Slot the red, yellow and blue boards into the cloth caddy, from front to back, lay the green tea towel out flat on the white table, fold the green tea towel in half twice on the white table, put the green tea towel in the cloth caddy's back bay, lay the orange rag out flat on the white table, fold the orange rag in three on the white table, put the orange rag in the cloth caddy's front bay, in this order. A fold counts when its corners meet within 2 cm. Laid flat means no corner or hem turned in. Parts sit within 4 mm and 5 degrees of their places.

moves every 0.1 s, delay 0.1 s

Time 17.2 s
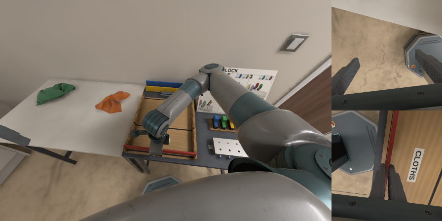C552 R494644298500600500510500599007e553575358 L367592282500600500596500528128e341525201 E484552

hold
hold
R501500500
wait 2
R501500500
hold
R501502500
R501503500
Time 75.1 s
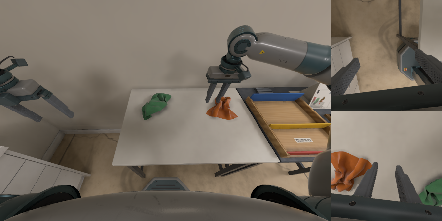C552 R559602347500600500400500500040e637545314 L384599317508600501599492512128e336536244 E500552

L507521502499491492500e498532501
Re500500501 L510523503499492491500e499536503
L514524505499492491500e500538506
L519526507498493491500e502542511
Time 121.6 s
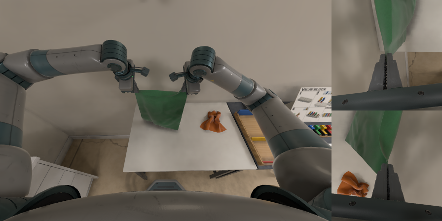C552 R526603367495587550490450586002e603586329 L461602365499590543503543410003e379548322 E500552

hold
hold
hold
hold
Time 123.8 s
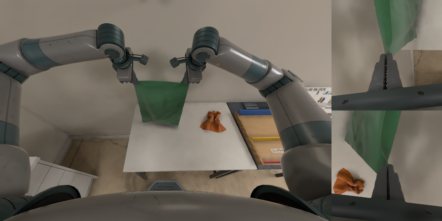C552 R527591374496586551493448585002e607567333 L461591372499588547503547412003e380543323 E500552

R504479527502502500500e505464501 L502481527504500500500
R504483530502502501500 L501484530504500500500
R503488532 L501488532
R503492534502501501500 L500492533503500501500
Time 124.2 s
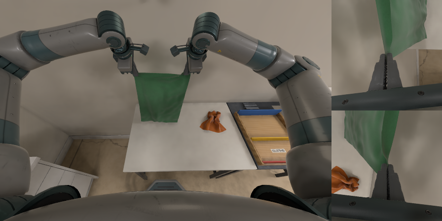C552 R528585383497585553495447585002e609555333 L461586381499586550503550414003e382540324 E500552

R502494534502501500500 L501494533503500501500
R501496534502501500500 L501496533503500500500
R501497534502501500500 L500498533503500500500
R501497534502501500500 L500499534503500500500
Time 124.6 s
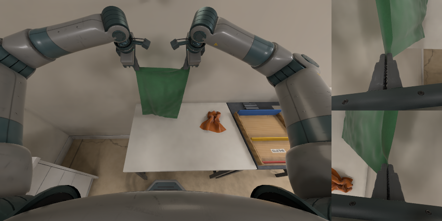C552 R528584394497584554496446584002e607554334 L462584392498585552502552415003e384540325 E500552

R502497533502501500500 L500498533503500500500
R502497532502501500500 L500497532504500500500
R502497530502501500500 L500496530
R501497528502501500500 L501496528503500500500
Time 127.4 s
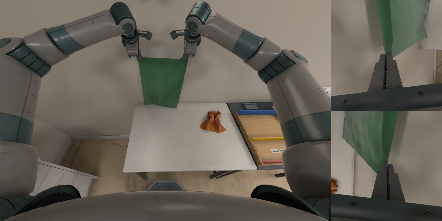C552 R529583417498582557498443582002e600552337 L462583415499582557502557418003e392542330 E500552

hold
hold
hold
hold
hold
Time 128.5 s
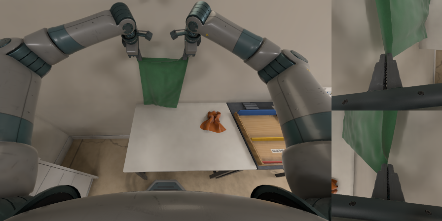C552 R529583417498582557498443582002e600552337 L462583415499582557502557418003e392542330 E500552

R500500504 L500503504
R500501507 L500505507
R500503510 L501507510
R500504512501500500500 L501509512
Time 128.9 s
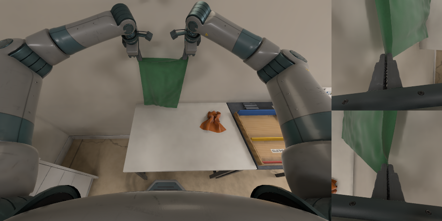C552 R529583418498582557498443582002e599552337 L462584416499582557502557418003e393542331 E500552

R500508508 L502514509e508506504
R501512501 L502518503
R501516489500501500500 L501520489500500500500
R501517477499501500500 L501519476499500500500
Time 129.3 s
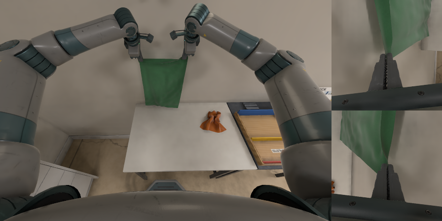C552 R529585421498582557498443582002e598553337 L462588419498582557502557418003e395543331 E500552

R500518466 L501519466498500500500
R500518460498500500500 L501519460
R500520458 L501522459498500500500
R500522459497500500500 L501526459498500500500
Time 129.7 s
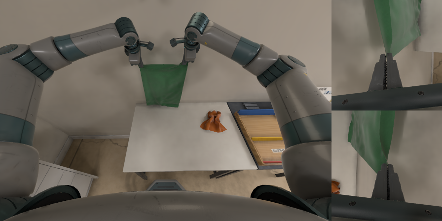C552 R529590413499582557498443582002e602556336 L463594411498583556502556417003e391546330 E500552

R500526461497500500500 L501528462496500500500
R500528463496500500500 L500530464494500500500
R499531464495500500500 L501530466494500500500
R499532465495500500500 L501530467494500500500
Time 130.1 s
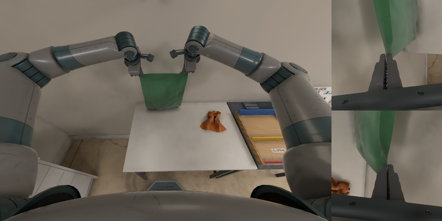C552 R529598401498584554498446584002e607561334 L463602399498585553503553415003e387551328 E500552

R500533465495500500500 L501532466494500500500e494513496
R501533465496500500500 L500532465494500500500
R502532464496500500500 L500533464494500500500
R502532464496500500500 L500533464494500500500
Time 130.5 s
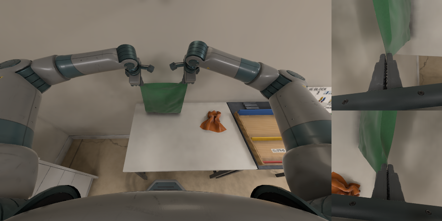C552 R529609391498586550498450586002e609567331 L463613389499588548503548412003e385555326 E500552

R501532465496500500500 L499531464494500500500
R501532466496501500500 L499531464494500500500
R500533466496501499500 L500531465495500500500
R501533465495500499500 L501532466495500500500
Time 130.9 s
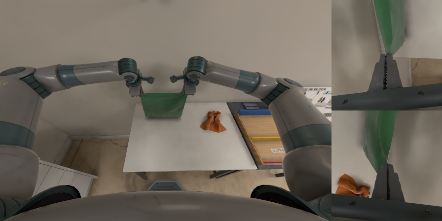C552 R529620380498588547498453588002e612574329 L463623378499591543503543410003e383561324 E500552

R501533465495500500500 L502531466494500500500
R501533466496500500500 L501531466494501500500
R501533466496500500500 L501530467494500500500
R501532466496500500500 L500530468494500500500
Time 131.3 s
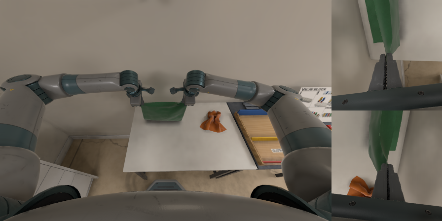C552 R530630369499590543498457590002e613580326 L463634368499593537503537407003e382567323 E500552

R501530466496500500500 L500530468494500500500
R501530466495500500500 L501530467494500500500
R502531465495500500500 L502530465494500499500
R503533465496500500500 L501531464494500499500e499517494
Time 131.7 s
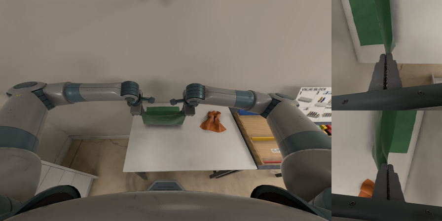C552 R530641359499592539498461592002e614587323 L463644358499595531503531405003e381573321 E500552

R503534464496500500500 L501531465494500500500
R501533464496500500500 L502530466495500500500
R500532464496500500500 L501531465495500500500
R499532464496500500500 L501531465494500500500
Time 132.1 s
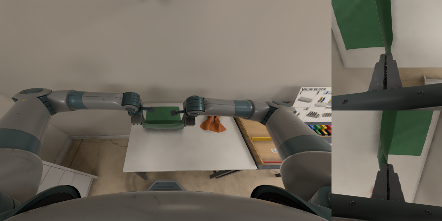C552 R531651348499594535498465594002e615594319 L464654348499597525503525403003e381579319 E500552

R499530464496500500500 L501532465494500500500
R499529463496500500500e499518487 L501532465494500500500
R501530463496500500500 L502533465495500500500
R502531464496500500500 L502532466495500500500
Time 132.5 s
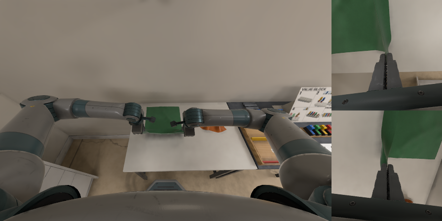C552 R530661337499595531498469595002e616601315 L464664337499598519503519402003e381586317 E500552

R502532464496500500500 L501532466494500500500
R501532464495500500500 L500531466494500499500
R500533465495500500500 L500529466494500499500
R500534464496500500500 L499528466495500500500
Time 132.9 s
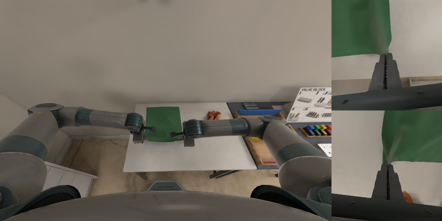C552 R531672326499596527498473596002e616608310 L465675326500599513503513401003e382593314 E500552

R500534464496500500500 L499527465495500500500
R501532464496500500500 L500527464495500500500
R502530466495500500500 L500526466496500500500
R502527468495500500500 L500525468496500500500
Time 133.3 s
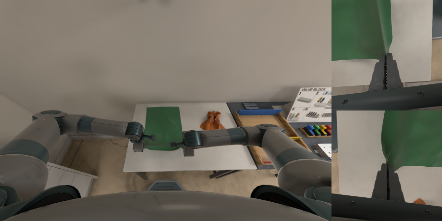C552 R531683316499597522498478597002e616615304 L465684316500600508503508400003e382600310 E500552

R502525470496500500500 L500522472496500500500
R501521473496500500500 L500520475496500500500
R500518476 L500518478e502509494
R500515478497500500500 L500515480497500500500
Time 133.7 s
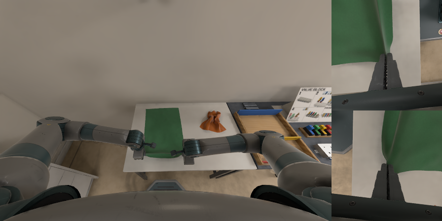C552 R531691306499598518498482598002e616619299 L465692307500600503503503400003e382605306 E500552

R500513481 L500512483
R500510485498500500500 L500509486498500500500
R500508489 L500506490
R500505493 L500504493
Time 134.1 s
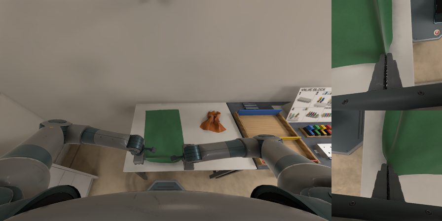C552 R531696300499599515498485599002e616622295 L465697301500600501503501400003e383608304 E500552

hold
R501501497
hold
hold
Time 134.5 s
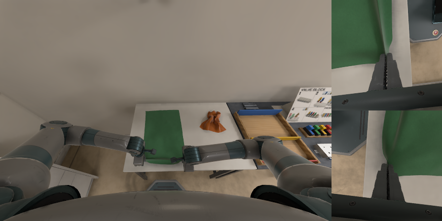C552 R532698299499599515498485599002e616623294 L465698300500600500503500400003e383609304 E500552

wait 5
R500500499 L500500500
R500501498 L500502500
R500502497e498499504 L500504500
R500503497 L500506500
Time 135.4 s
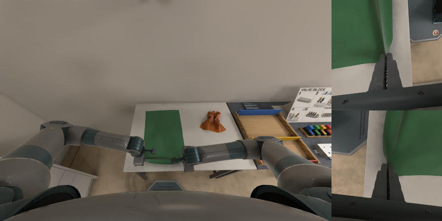C552 R532698298499599515498485599002e616623294 L465698300500600500503500400003e383609304 E500552

R500505496499500499500 L500508499
R500507496 L500510499
R500509495 L500512499
R500509495 L500512500
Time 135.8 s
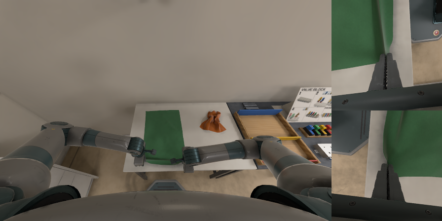C552 R532700298500599514498486599002e615623295 L465701300500600500503500400003e384610303 E500552

R500508496 L500510500
R500507497 L500508500
R501507497 L501506500
L501504500
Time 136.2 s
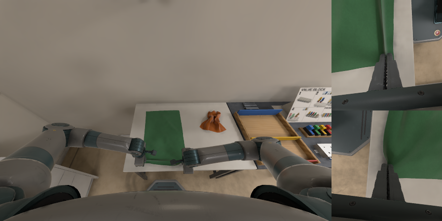C552 R531702297500599514498486599002e615624294 L465704301500600500503500400003e384611303 E500552

hold
R501502498
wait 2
R501501498499500500528 L501500498500501500540
R502501496 L501500495500501500540
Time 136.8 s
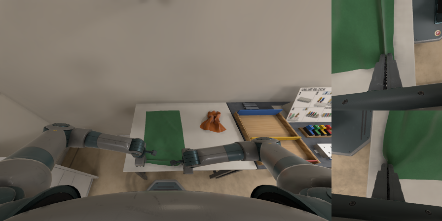C552 R531703297500599514498486599002e615625294 L465705301500600500503500400003e384612302 E500552

R501499494 L500499491500500500528
R501496492 L500497487
R500492492 L500492488
R500489492 L500486490
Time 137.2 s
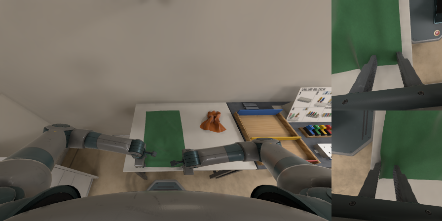C552 R532703295500599513498487599030e615625293 L465705299500600500503500400045e384612302 E500552

R500486494 L501482493
R501484496 L501480495
R501483498 L500480496
R501482499 L499480497
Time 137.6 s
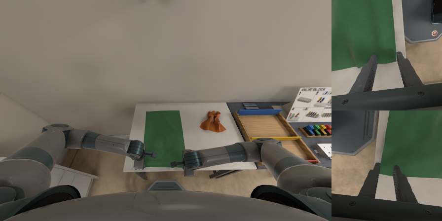C552 R532699293500599513498487599030e616624293 L465700296500600500503500400045e384612302 E500552

R501482501499500500500 L499480499
R501482502498500500500 L498481502
R501481504497500500500 L498481503
R501481506496500500500 L498481504
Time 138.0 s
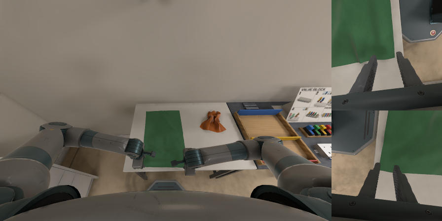C552 R532693294500599512498488599030e616623295 L465694296500600500503500400045e382609303 E500552

R501482507496500500500 L498481504e497486508
R500482507496500500500 L499481504
R500483507497500499500 L499482503
R501484506497500499500 L500484502
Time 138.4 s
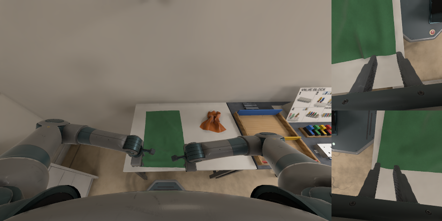C552 R532688296500600508498492600030e617620298 L464688298500600500503500400045e381606305 E500552

R501488504 L500487501
R501491502498500500500 L499490501
hold
hold
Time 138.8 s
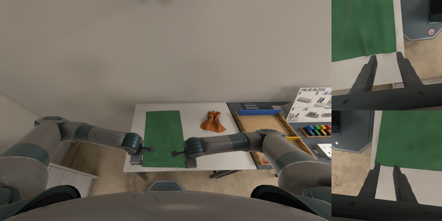C552 R532684298500600505498495600030e617618300 L464684298500600500503500400045e381604306 E500552

hold
hold
L500500499500500500470
L500502499
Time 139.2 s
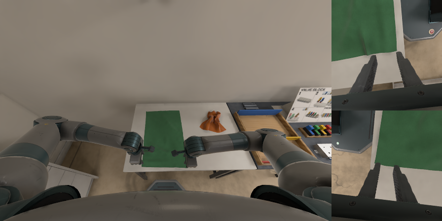C552 R532684298500600505498495600030e617617300 L464683299500600500503500400045e381603306 E500552

L500505499
R500499499 L501508499
L502512499
L502516499
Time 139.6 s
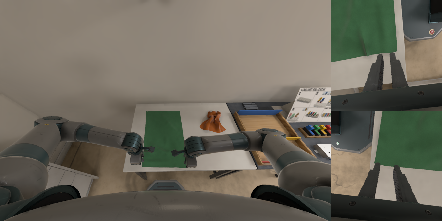C552 R533684298500600505498495600030e617617301 L464685299500600500503500400015e381604306 E500552

L502518499
L503519499
L503521499
L503522499
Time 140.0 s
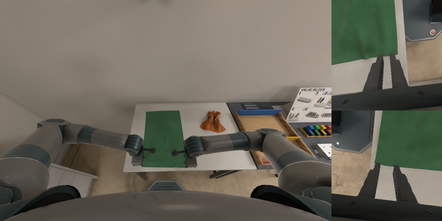C552 R532683298500600505498495600030e617617301 L465691299500600500503500400015e382607305 E500552

L503522499
L503522498
L502522498
L501521498
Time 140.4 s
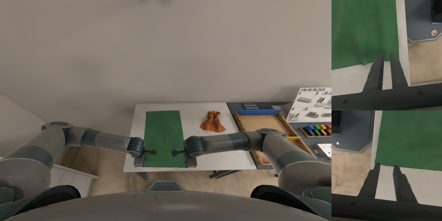C552 R532683298500600505498495600030e617617301 L466698299500600500503500400015e384610303 E500552

L500518498
L500514499500501499500
L501509500
L501506499
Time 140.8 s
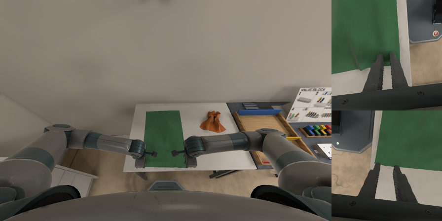C552 R532683298500600505498495600030e617617301 L466704298500600500502500400015e385613302 E500552

L500503499500500500500
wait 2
L500500498
hold
L500500496
L500500494
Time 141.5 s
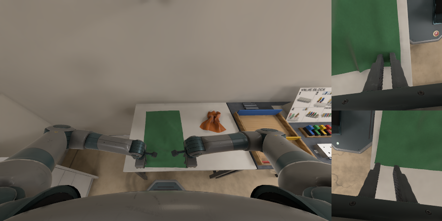C552 R532684298500600505498495600030e617617301 L466705298500600500502499400015e385613301 E500552

L500500492
L500500492
L500500492
L500500493
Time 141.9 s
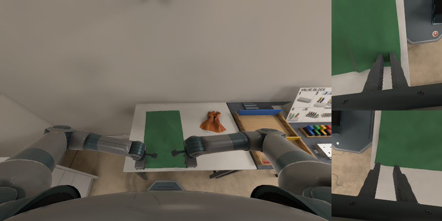C552 R532684298500600505498495600030e617617301 L466705296500600499502499400015e385614301 E500552

L500500494
L500500495
hold
hold
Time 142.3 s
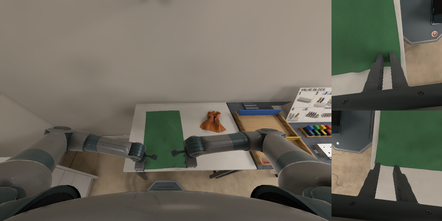C552 R532684298500600505498495600030e617617301 L466705295500600500502500400015e385615300 E500552

hold
hold
R500499500500500500522 L500497499500500500537
R500498501 L500493499e500496505
